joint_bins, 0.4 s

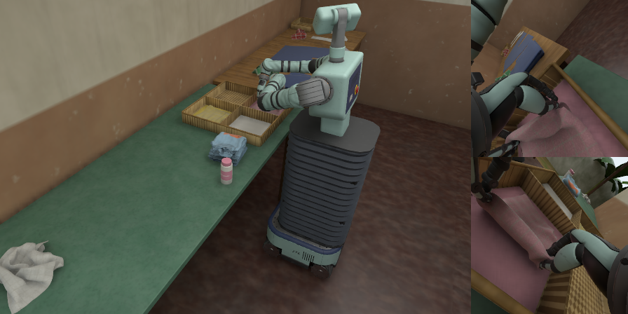R joints 41 50 -34 78 121 -90 -46, 494 -254 46, 0 0 -100, -1 100 0, 0, tips 11 29 105, 18 40 105, 4 42 106. L joints 68 -7 -68 68 76 -64 9, 350 -256 58, 0 0 -100, -1 100 0, 0, tips 13 -34 104, 18 -44 104, 3 -38 105. Torso joints 256. Base. Camera -268 1494 1016, 38 -71 -60, -88 -48 2

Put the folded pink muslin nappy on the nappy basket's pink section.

126 128 129 125 128 128 123 0 128 128 128 128 128 128 128 128 128 134 125 119 118 132 140 124 0 128 128 128 128 128 128 128 128 128 128 128 128 128
